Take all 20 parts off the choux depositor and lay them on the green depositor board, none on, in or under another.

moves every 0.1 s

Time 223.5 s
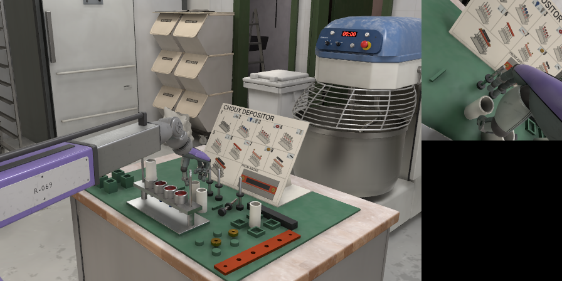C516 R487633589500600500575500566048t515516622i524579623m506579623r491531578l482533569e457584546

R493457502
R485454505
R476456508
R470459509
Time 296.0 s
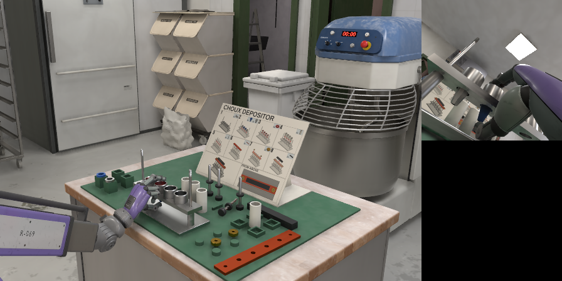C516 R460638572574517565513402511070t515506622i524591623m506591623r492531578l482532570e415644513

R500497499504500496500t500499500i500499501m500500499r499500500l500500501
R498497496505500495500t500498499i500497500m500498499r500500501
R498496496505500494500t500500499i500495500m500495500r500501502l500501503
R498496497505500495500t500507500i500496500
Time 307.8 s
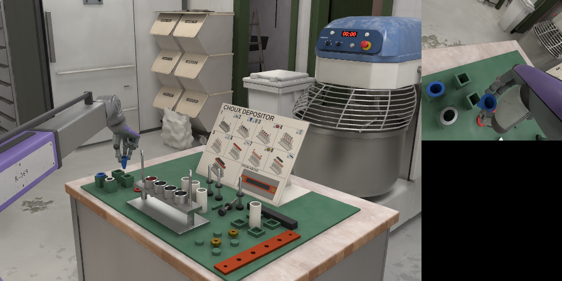C516 R423626621497600492536509593027t516525622i524568623m507568623r492529564l482531557e413574571

R502521520500493501500
R502525509
R501526502
R500522499
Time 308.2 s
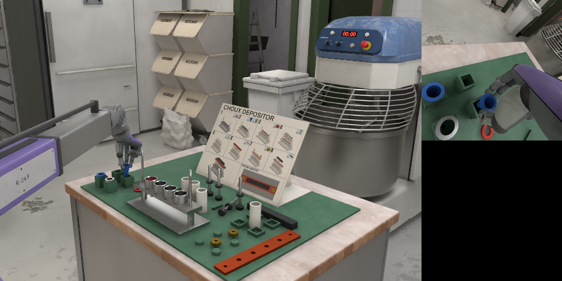C516 R424637625497600491531510594027t516525622i524568623m507567623r492529564l482531557e415582577

R500517498
R500512499
R501510499
R501505499
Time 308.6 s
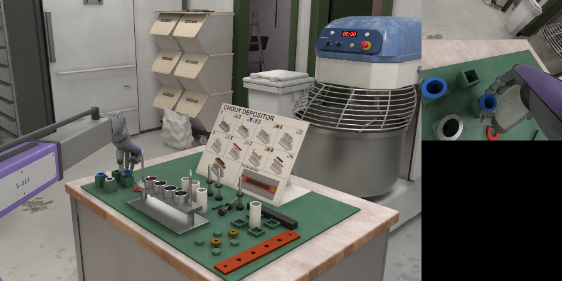C516 R424642625497600491532509594027t516525622i524568623m507568623r492529564l482531557e415588577

R500501498
hold
hold
Rt501509497i499496499m500495498
Rt500499500i500499500m500499500r499500500l499500500
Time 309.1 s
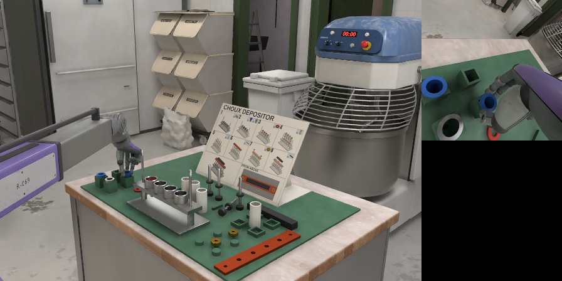C516 R424642625497600491532509594028t516525621i524568623m507568623r492529564l482531557e415588577

Ri500501500m500501500r500499500l499500500
Rt500499500r501500500l501500500
Rt500499500i500501500m500501500r501500500l501500500
hold
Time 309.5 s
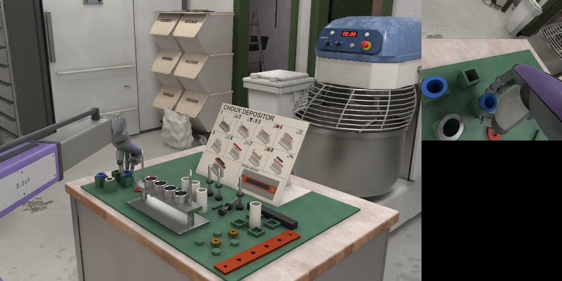C516 R424642625497600491532509594032t516524622i525570623m507570623r492528564l482531557e415588577

Rt500496500i500504500m500505499r499500501l500500501
Ri500505500m500506499r499500504l501500505
Ri499504500m500504500r499501509l501499507
Rt499499500m500501500r500501506l500501506
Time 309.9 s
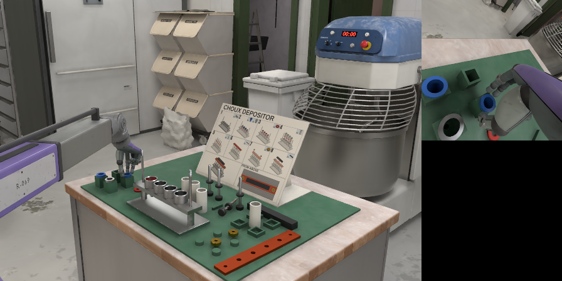C516 R424642625497600491532509594040t516520622i524575623m507575623r492529569l482530561e415588577

Rr500501504l501500505
Rr500501503l500502507
R500494499r500501503
R500487499r500501503
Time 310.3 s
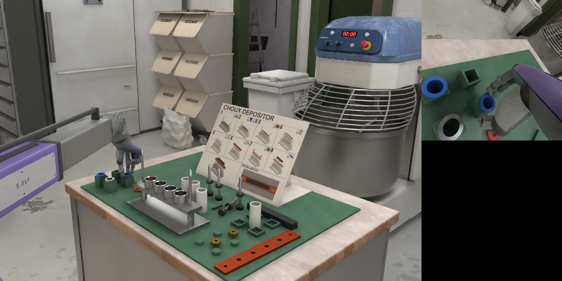C516 R424642625497600491532509594040t515520622i524575623m507575623r492530575l482531568e415588577

R503478499501501500500r500501502
R507471498501503500500l500501502
R516470496501507499500t500496500i500504500m500504500
R525473494502511498500
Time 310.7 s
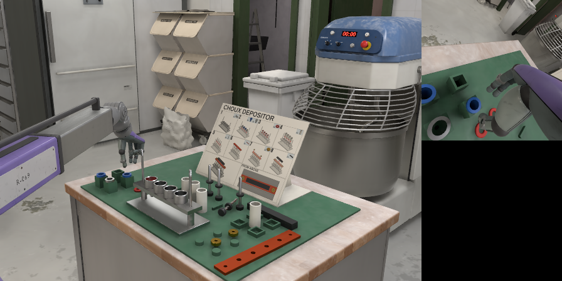C516 R427632625497600493536508593042t515519622i524576623m507576623r492531578l482532570e417580576

R533480493503515498500
R538483493503518498500
R540486492503519498500
R541488489503519498500
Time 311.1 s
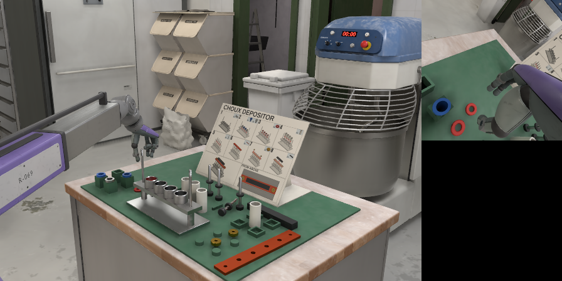C516 R443625622498600497559503581048t515516622i524579623m507579623r492531578l481533570e423575574

R541490485502519498500
R542492480502519499500
R542495475501519499500
R543498469500519499500
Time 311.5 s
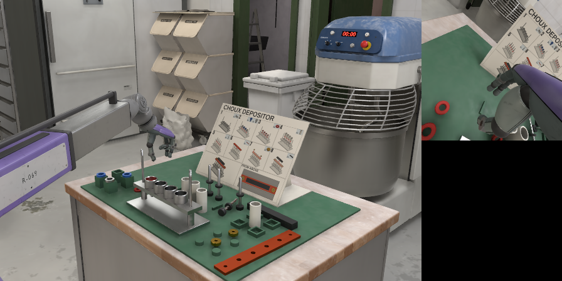C516 R459623614499600500577501563048t515516622i524579623m507579623r492531578l481533570e432573570

R543500467500519499500
R542502466500518499500
R537505469500515499500
R530510473500512500500
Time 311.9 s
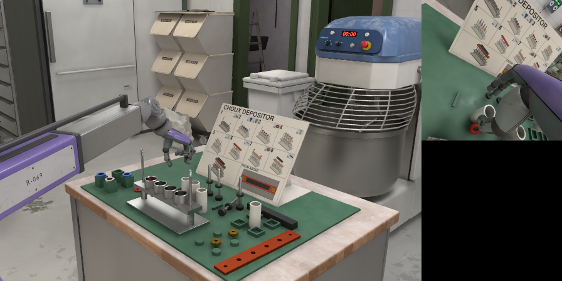C516 R475624602500600501590500544048t515516622i524579623m507579623r492531578l481533570e441574563

R521514480500507500500
R515516485
R509512491499501499500
R503505495
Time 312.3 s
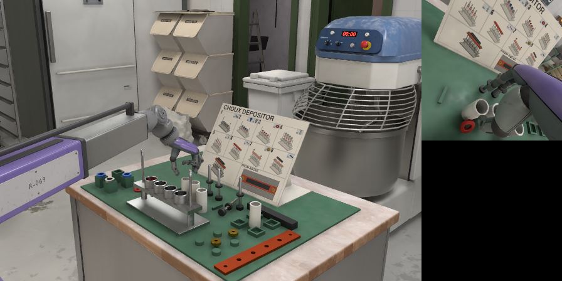C516 R480630597500600500592500540048t515516622i524579623m507579623r492531578l481533570e446580559

hold
R500499498
hold
R500500499
R500505499
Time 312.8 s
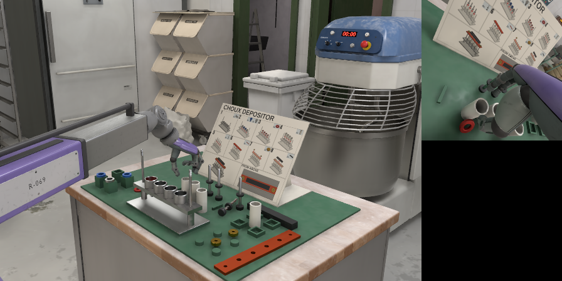C516 R480631597500600500592500540048t515516622i524579623m507579623r492531578l481533570e446580559

R500511499
R500515499
R500515499
R500513499
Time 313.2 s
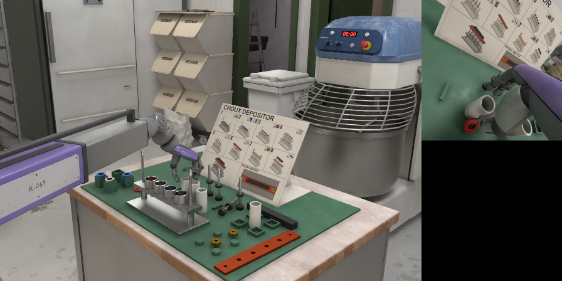C516 R480637597500600500592500540048t515516622i524579623m507579623r492531578l481533570e446585559

R500511498
R500506498
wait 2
Rt500503500i500497500m500497500
Rt500505500i500495500m500495500
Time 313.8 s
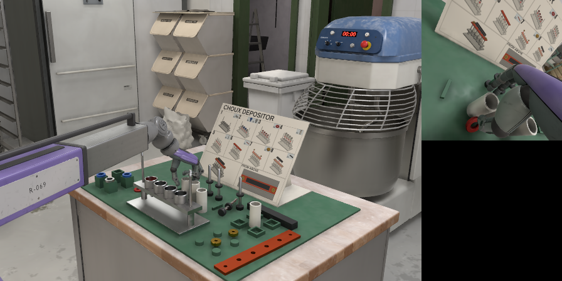C516 R480639597500600500592500540047t515517622i524578623m507579623r492531578l481533570e446588559

Ri500495500m500495500
Ri500495500m500495500
Rt500503500i500495500m500495500
Ri500495500m500495500
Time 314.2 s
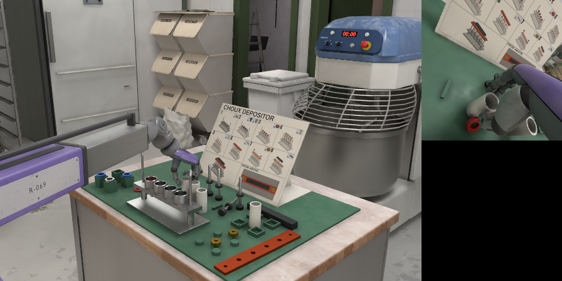C516 R480639597500600500592500540035t515521622i524571623m507572623r492531578l481533570e446588559

Rt500503500i500495500m500495500
Rt500504500i500495500m500495500
Rt500504500i500497500m500495500
Rt500501500m500499500
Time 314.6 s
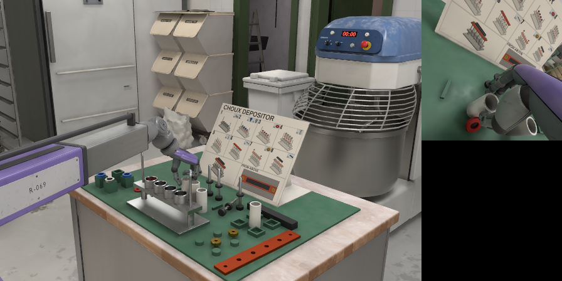C516 R480639597500600500592500540029t515523622i524567623m507567623r492531578l481533570e446588559

Rt501506499i499496499m500498499r500500499l501500499
Rt501511497i499494499m499496498r500499496l501499496
Rt501513497i499493499m499494498l502499496
Rr500499496l502499496
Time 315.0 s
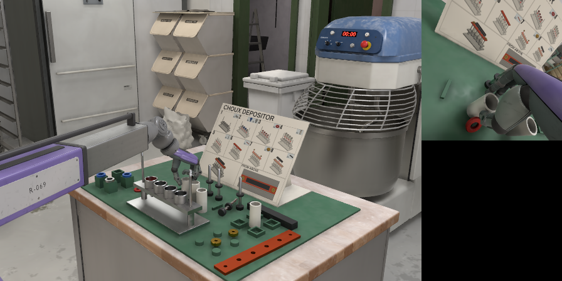C516 R480639597500600500592500540027t515524622i524567623m506566623r492530575l483532567e446588559

Rt501513497i499492498m500493498r500499496l502500496
Rr500499496l501499496
Rr500499496l501499496
Rm500494498r500499496l501499496
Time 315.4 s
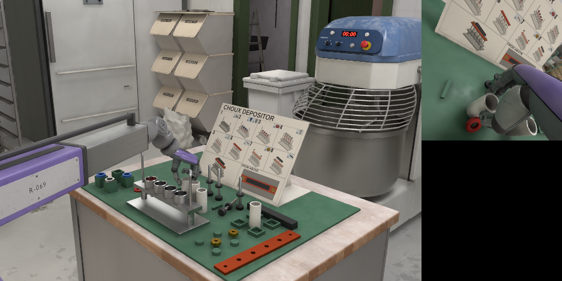C516 R480639597500600500592500540027t515524622i524566623m506566623r492529570l484530561e446588559

Rr500499496
Rr500499496l500500498
Rr500499496l500501498
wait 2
R501498500r500501498
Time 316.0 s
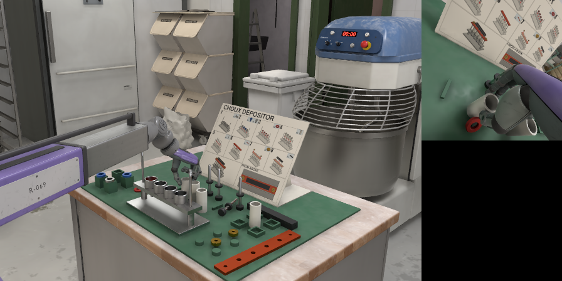C516 R480639597500600500592500540027t515524622i524566623m506566623r492528566l483531557e446588559

R501497501
R502497503
R502497504t500513497r499500498
R502498505
